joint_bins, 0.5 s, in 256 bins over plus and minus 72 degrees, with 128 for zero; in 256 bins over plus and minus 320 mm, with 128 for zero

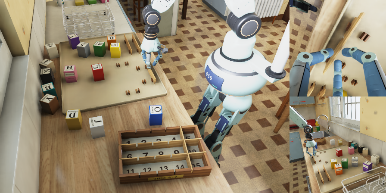R joints 17 23 117 2 37 -9, 416 -125 70, 0 0 -100, 99 -16 0, 22, tips 0 -19 146, 16 9 146, -17 10 147. Torso joints 322. Base. Camera 863 754 764, -31 -66 -68, -90 43 0

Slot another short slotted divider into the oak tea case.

128 133 128 128 123 128 39 128 128 128 128 128 128 128 128 128 128 128 128 128
